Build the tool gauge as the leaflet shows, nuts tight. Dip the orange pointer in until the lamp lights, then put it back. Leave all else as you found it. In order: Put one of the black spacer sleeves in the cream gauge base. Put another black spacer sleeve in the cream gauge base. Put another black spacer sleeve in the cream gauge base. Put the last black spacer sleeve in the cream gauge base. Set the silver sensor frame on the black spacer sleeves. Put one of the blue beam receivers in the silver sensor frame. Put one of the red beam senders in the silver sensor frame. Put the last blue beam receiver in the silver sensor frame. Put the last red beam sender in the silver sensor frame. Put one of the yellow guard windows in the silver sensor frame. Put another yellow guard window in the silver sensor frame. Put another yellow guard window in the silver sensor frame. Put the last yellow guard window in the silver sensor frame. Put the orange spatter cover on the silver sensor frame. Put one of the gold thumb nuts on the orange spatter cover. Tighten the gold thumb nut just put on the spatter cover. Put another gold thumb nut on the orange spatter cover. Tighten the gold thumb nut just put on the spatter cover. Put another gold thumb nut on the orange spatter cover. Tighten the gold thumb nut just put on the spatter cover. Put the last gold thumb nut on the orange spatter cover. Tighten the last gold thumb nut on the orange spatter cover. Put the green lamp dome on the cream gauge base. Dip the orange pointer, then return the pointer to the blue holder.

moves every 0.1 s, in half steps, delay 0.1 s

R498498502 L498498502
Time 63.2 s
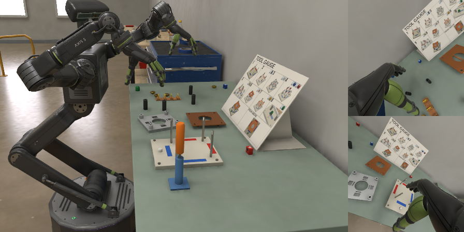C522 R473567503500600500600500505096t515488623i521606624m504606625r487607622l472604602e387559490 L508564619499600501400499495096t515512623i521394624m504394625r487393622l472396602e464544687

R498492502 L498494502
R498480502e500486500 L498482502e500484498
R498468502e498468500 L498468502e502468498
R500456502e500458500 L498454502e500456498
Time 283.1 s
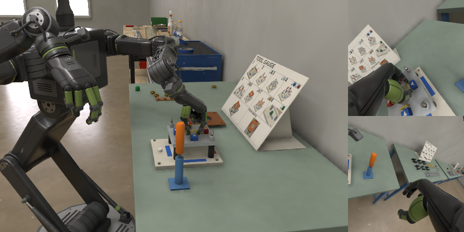C522 R446563417500600500581500441041t515519624i524575625m506575626r490540566l479539560e359547415 L515601474499600501400499490009t516470625i515436625m507456570r490459561l479460555e488547550

hold
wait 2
L499498504497500496500
L497500505493498495500
L497502505491498496500t499495498
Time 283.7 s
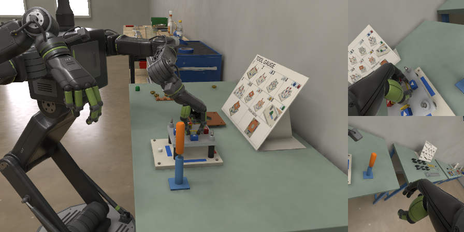C522 R446563417500600500581500441041t515519624i524575625m506575626r490540566l479539560e359547415 L515601474501600499401500490009t516470625i515436625m507456570r490459561l479460555e489547550

L499504504
L498506502
L498506502
L498498502
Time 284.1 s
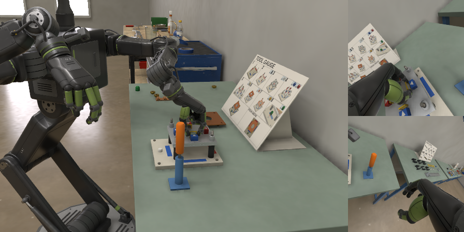C522 R446563417500600500581500441041t515519624i524575625m506575626r490540566l479539560e359547415 L515602474502600496401502489009t515471624i515436625m507456570r490459561l479460555e490548552

hold
hold
hold
hold
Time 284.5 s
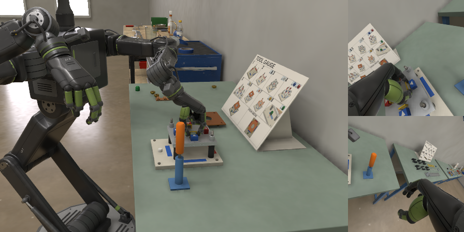C522 R446563417500600500581500441041t515519624i524575625m506575626r490540566l479539560e359547415 L515602474502600496401501489009t515471624i515436625m507456570r490459561l479460555e490548552

hold
hold
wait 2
L498494502
L498492502
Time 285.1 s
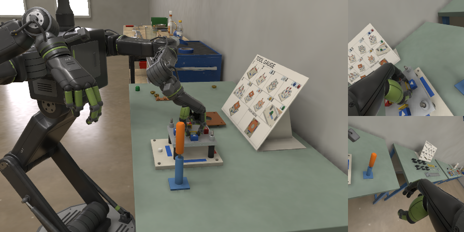C522 R446563417500600500581500441041t515519624i524575625m506575626r490540566l479539560e359547415 L515602474502600496401501489009t515471624i515436625m507456570r490459561l479460555e490548552

hold
hold
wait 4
L500498502500498500500
L500498502500494500500t502495499
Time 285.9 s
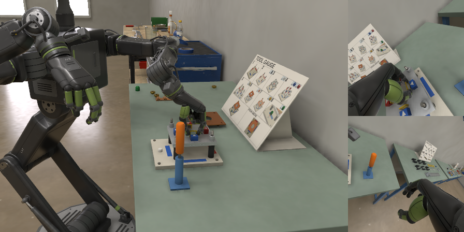C522 R446563417500600500581500441041t515519624i524575625m506575626r490540566l479539560e359547415 L515601474502600496401501489009t515471624i515436625m507456570r490459561l479460555e490548552

L501500504500492500500
L499504504
L498506502
L498506502t500495499
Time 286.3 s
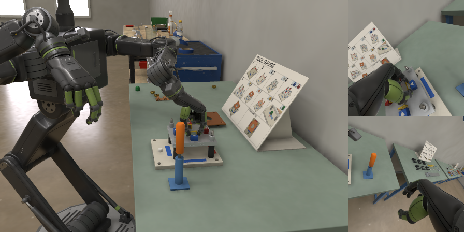C522 R446563417500600500581500441041t515519624i524575625m506575626r490540566l479539560e359547415 L515602474502600496401501485009t516471624i515436625m507456570r490459561l479460555e489549551

L498508502
L498506502
L498498502
hold
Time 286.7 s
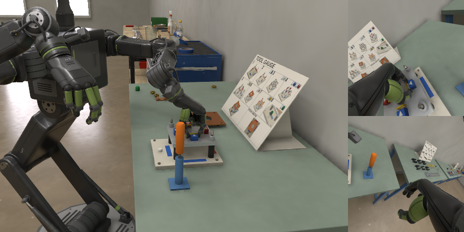C522 R446563417500600500581500441041t515519624i524575625m506575626r490540566l479539560e359547415 L515603474502600496401502485009t516471624i515436625m507456570r490459561l479460555e489549551

hold
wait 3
L499498504
hold
hold
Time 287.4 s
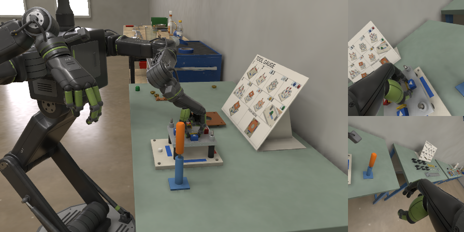C522 R446563417500600500581500441041t515519624i524575625m506575626r490540566l479539560e359547415 L515603474502600496401501485009t516471624i515436625m507456570r490459561l479460555e489549551

Lt499495499i501505499
hold
hold
L498492502
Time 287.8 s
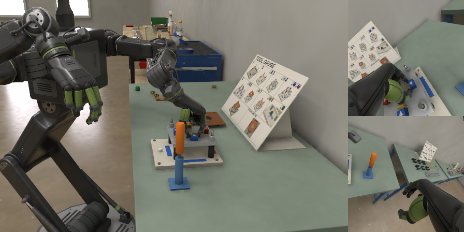C522 R446563417500600500581500441041t515519624i524575625m506575626r490540566l479539560e359547415 L515603474502600496401501485009t515471624i515436625m507456570r490459561l479460555e489549551

L498488502
hold
hold
hold
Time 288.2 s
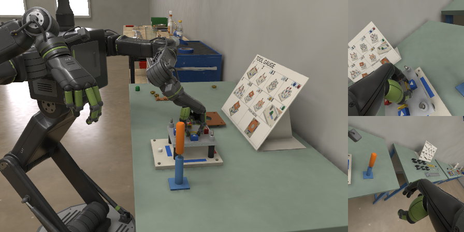C522 R446563417500600500581500441041t515519624i524575625m506575626r490540566l479539560e359547415 L515602474502600496401501485009t515471624i515436626m507456570r490459561l479460555e489549551

hold
hold
hold
L499496504493500497500
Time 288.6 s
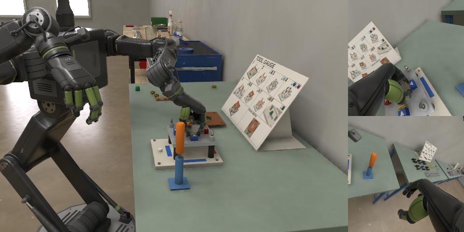C522 R446563417500600500581500441041t515519624i524575625m506575626r490540566l479539560e359547415 L515602474502600496401501485009t515471624i515436626m507456570r490459561l479460555e489549551

Re498500498 L499496504482498493500e515522524
L499500504480498493500
L501504504
L500506502498500498500
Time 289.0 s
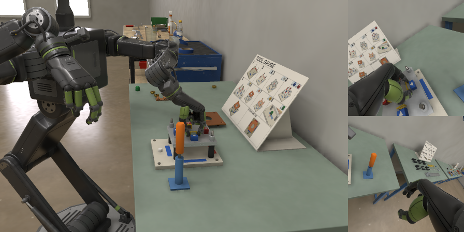C522 R446563417500600500581500441041t515519624i524575625m506575626r490540566l479539560e359547415 L515602474505599487401503484009t514471624i515436625m507456570r490459561l479460555e491552555

L498498502
hold
Lt501495499
hold
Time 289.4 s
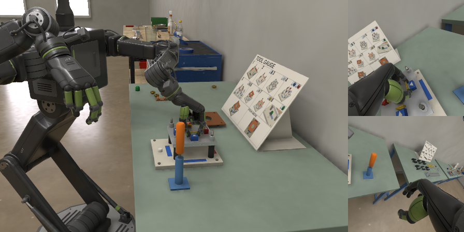C522 R446563416500600500581500441041t515519624i524575625m506575626r490540566l479539560e359547415 L515602474506599486401504484007t514469624i516438625m507456569r490459561l479460555e491552555

hold
L498496502
hold
hold
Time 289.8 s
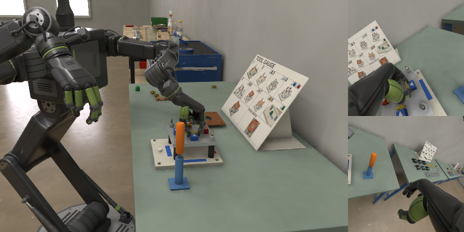C522 R446563417500600500581500441041t515519624i524575625m506575626r490540566l479539560e359547415 L515602474506599486401504484007t515469624i516438625m507456569r490459561l479460555e491552555

hold
hold
L499496504
L499494504
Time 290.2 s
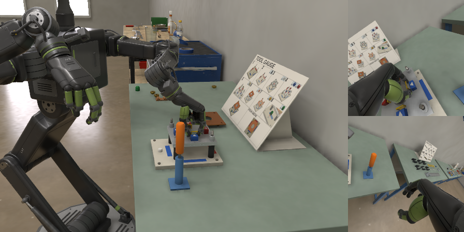C522 R446563417500600500581500441041t515519624i524575625m506575626r490540566l479539560e359547415 L515602474506599486401504484007t515469624i516438625m507456569r490459561l479460555e491552555

hold
L498496502
hold
Lt502496499
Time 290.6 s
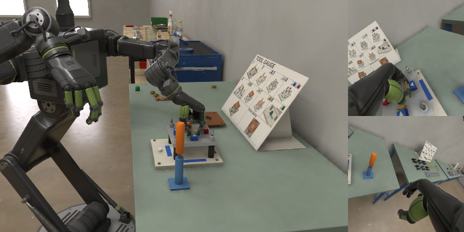C522 R446563417500600500581500441041t515519624i524575625m506575626r490540566l479539560e359547415 L515601474506599486401504484007t515469624i516438625m507456569r490459561l479460555e492552555

hold
hold
hold
hold
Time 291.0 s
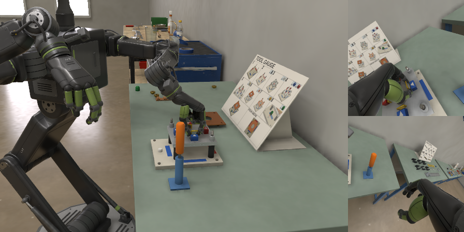C522 R446563417500600500581500441041t515519624i524575625m506575626r490540566l479539560e359547415 L515601474506599486401504484007t516469624i516438625m507456569r490459561l479460555e491552555

hold
L497498505502500498500
L495498505504500497500
L494500503
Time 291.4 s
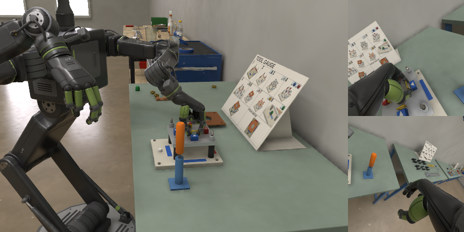C522 R446563417500600500581500441041t515519624i524575625m506575626r490540566l479539560e359547415 L515601474506599486401504484007t516469624i516438625m507456569r490459561l479460555e491552555

L496502503
hold
hold
hold
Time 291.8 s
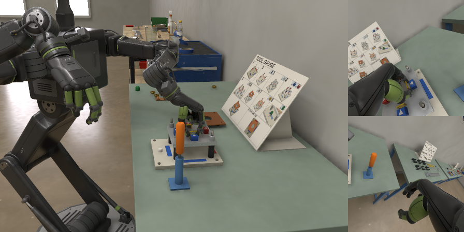C522 R446563417500600500581500441041t515519624i524575625m506575626r490540566l479539560e359547415 L515602475507599488401505484007t516469624i516438625m507456569r490459561l479460555e491552555

Lt499497499
hold
hold
hold
L499498504
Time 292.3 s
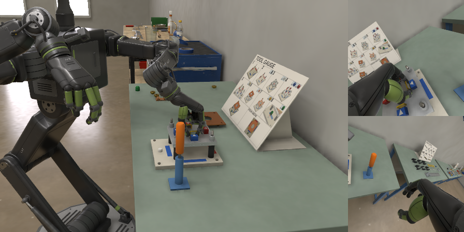C522 R446563417500600500581500441041t515519624i524575625m506575626r490540566l479539560e359547415 L515602475507599488401505484007t515469624i516438625m507456569r490459561l479460555e491552555

hold
L498500502
L498502502
hold
L498500502
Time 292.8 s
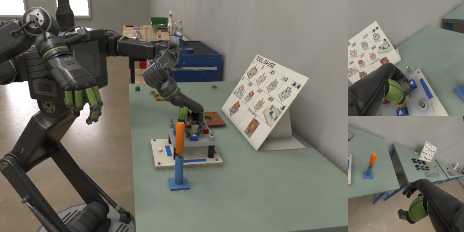C522 R446563417500600500581500441041t515519624i524575625m506575626r490540566l479539560e359547415 L514603475507599488401505484007t515469624i516438625m507456569r490459561l479460555e491552555

L498500502
hold
L501498504
hold
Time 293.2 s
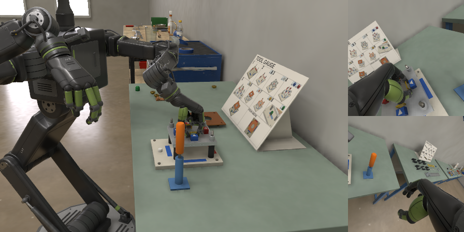C522 R446563417500600500581500441041t515519624i524575625m506575626r490540566l479539560e359547415 L514603475507599488401505484007t515469624i516438625m507456569r490459561l479460555e491553555

L498498502
L498498502
hold
hold
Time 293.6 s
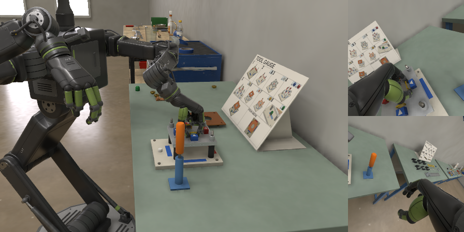C522 R446563417500600500581500441041t515519624i524575625m506575626r490540566l479539560e359547415 L515603475507599488401505484008t515470624i516438625m507456569r490459561l479460555e491553555

hold
hold
Lt500498500i500502500
Lt500499500i500501500
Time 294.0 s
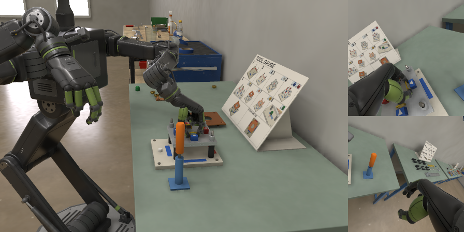C522 R446563417500600500581500441041t515519624i524575625m506575626r490540566l479539560e359547415 L515603475507599488401505484008t515470624i516437625m507456569r490459561l479460555e491553555

Lt500502500i500498500
Lt500504500i500497500
Lt500505500i500496500
hold
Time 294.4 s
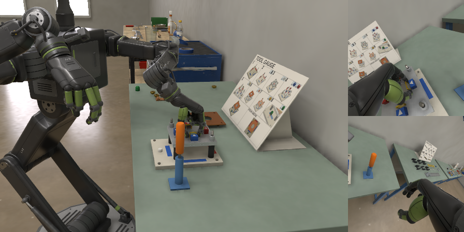C522 R446563417500600500581500441041t515519624i524575625m506575626r490540566l479539560e359547415 L515603475507599488401505484012t515473624i515434626m507456569r490459561l479460555e491553555

hold
Lt500502500
hold
hold
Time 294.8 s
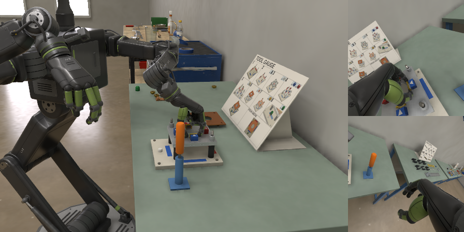C522 R446563417500600500581500441041t515519624i524575625m506575626r490540566l479539560e359547415 L515603475507599488401505484016t515475624i515431626m507456569r490459561l479460555e491553555

hold
Li500500499
Lt501502500
hold
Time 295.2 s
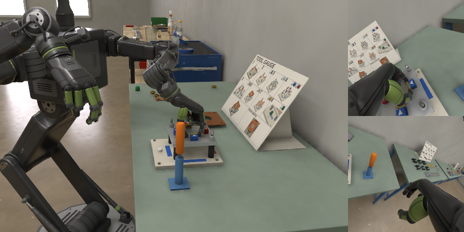C522 R446563417500600500581500441041t515519624i524575625m506575626r490540566l479539560e359547415 L515603475507599488401505484016t515475624i515432625m507456569r490459561l479460555e491553555

hold
hold
hold
Lt499500500
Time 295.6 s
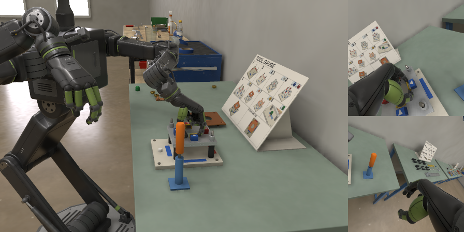C522 R446563417500600500581500441041t515519624i524575625m506575626r490540566l479539560e359547415 L515603475507599488401505484018t516477624i516432625m507456569r490459561l479460555e491553555

hold
hold
Lt500499500
Lt500504500i500495500m500500502r500500502l500500501
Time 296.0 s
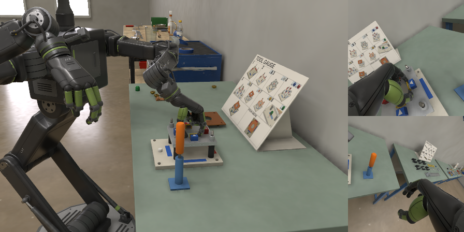C522 R446563417500600500581500441041t515519624i524575625m506575626r490540566l479539560e359547415 L515603475507599488401505484017t515477624i516432625m507456569r490459561l479460555e491553555

L498496502t500505500l500501502
L498488502t500506500m500500504r500501503l500501503
L498468500t500503500r500500502
L498452513500504500500t500500501r500500502
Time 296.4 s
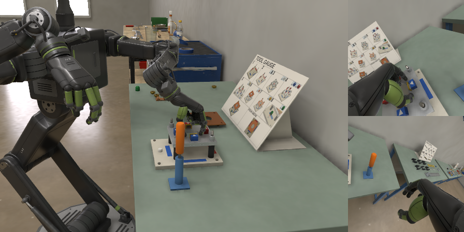C522 R446563417500600500581500441041t515519624i524575625m506575626r490540566l479539560e359547415 L515601475507599488401505484025t515481624i515427625m507456573r490460564l478461558e491552555

L497458549502514500500t500498500r500500502l501500501
L495470586502524500500t500498500e539478592
L491486607502530502500
L489496616503532504500
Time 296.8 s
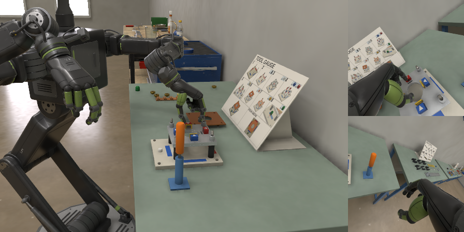C522 R446563417500600500581500441041t515519624i524575625m506575626r490540566l479539560e359548415 L514594487506599488400506497023t515480624i515427625m507456574r490460566l479461559e496548566

L487502616502532502500
L488506614504534501500e506498635
L490506612504534501500
L490506614504532501500
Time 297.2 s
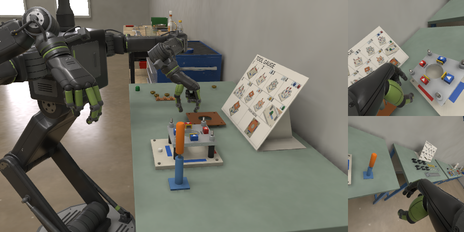C522 R446563417500600500581500441041t515519624i524575625m506575626r490540566l479539560e359547415 L512594512503599489403505522023t515480624i515427625m507456574r490460566l479461559e501548595

L490508614504532501500
L490502614504534501500
L492502613502534502500
Re500500502 L492504613502532502500e420498629
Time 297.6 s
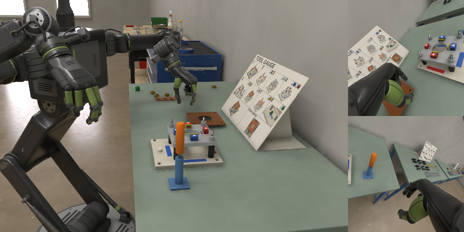C522 R446563417500600500581500441041t515519624i524575625m506575626r490540566l479539560e359547415 L510596537500600492411504546023t515480624i515427625m507456574r490460566l479461559e494549626

L491504616504532501500
L491502616504532499500
L490504614504532499500
L490506612504532499500
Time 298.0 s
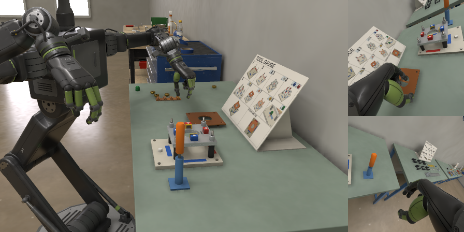C522 R446563417500600500581500441041t515519624i524575625m506575626r490540566l479539560e359547415 L508597562499600494425503566023t515480624i515427625m507456574r490460566l479461559e474549653

L492506611504534499500
L493504609504534499500
L496504611502534500500
L496504611502534500500
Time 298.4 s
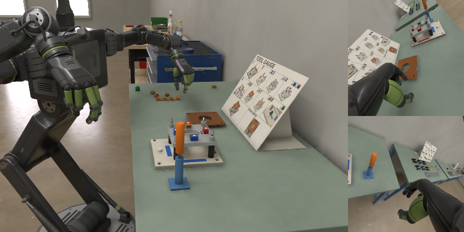C522 R446563417500600500581500441041t515519624i524575625m506575626r490540566l479539560e359547415 L507598586498600497443502582023t515480624i515427625m507456574r490460566l479461559e451550667

L493504609504534497500e440504519
L493506607504534497500e451508511
L495512609504532497500e464508505
Re502500500 L495516605504532497500e474506505
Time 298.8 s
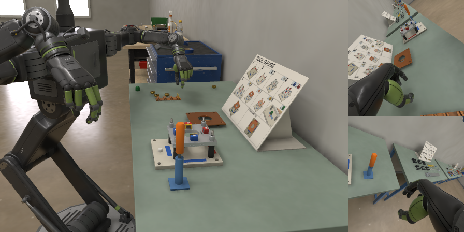C522 R446563417500600500581500441041t515519624i524575625m506575626r490540566l479539560e359548415 L506600611500600499465501594023t515480624i515427625m507456574r490460566l479461559e437550671

L494518589504528499500e486502501
L494520568502522500500e494500501
L495526542502514500500e498504498
L497526519502508500500e502504500
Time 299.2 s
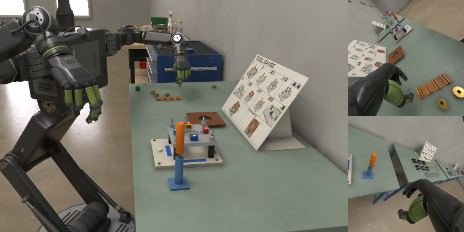C522 R446563417500600499581500441041t515519624i524575625m506575626r490540566l479539560e359547415 L505604629501600499483501598023t515480624i515427625m507456574r490460566l479461559e433551672

L499514504
hold
hold
hold
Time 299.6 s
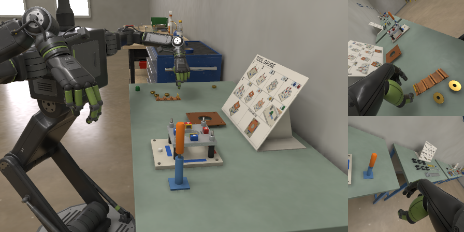C522 R446563417500600499581500441041t515519624i524575625m506575626r490540566l479539560e359547415 L504607630501600500485500599023t515480624i515427625m507456574r490460566l479461559e433552672

hold
L502498500
L502498498
L501500496
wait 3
